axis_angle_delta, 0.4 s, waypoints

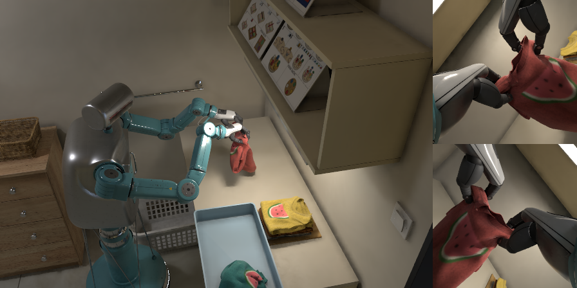R 672 1 287, 50 0 -87, 81 34 47, 2, tips 16 42 122, 21 58 124, 4 59 124. L 672 122 278, 50 0 -87, -83 30 -48, 1, tips 16 -42 123, 21 -58 125, 4 -58 125. Base. Camera 293 -1432 1378, 14 79 -60, 98 -20 -3

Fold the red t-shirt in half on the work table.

right position: -1.2 -0.1 -3.4; rotation: 0.80 -0.52 0.31 11.3; gripper: 0.0; thumb: 0.1 1.0 -0.4; index: -0.1 -0.8 -0.3; middle: 0.0 -0.3 -0.1
left position: -1.3 0.5 -3.3; rotation: -0.76 -0.61 -0.21 10.7; gripper: 0.0; thumb: 0.0 -1.2 -0.4; index: 0.0 1.0 -0.4; middle: 0.1 0.4 -0.2
base: 0.0 0.0 0.0
